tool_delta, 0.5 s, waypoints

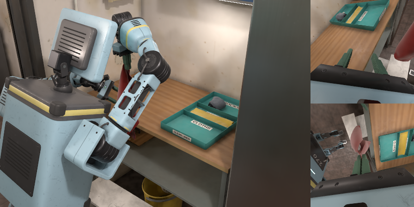R -123 557 1390, 6 100 7, 66 -10 75, 2. L -187 834 1612, 83 56 0, -32 46 -83, 58. Base. Camera 969, 0 47 88, 100 0 0

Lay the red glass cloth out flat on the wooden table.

R500500500500500500498 L452601500468525474499
